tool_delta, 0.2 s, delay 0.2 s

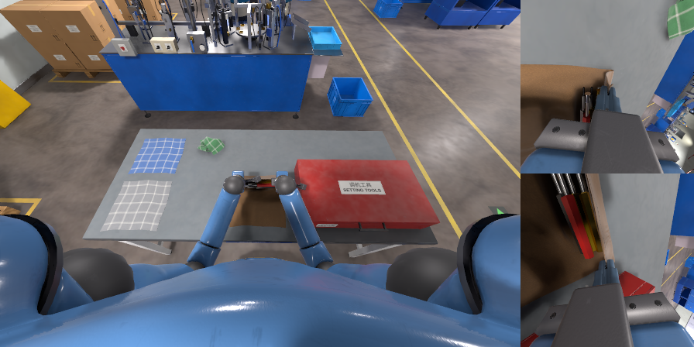R 97 751 434, 1 81 59, 1 -59 81, 2. L -97 751 435, 0 81 59, 1 -59 81, 2. Base. Head 0 58. Camera 1616, 0 85 53, 100 0 0

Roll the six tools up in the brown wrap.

R499487498493500500498 L500487499493500499498 B500500500
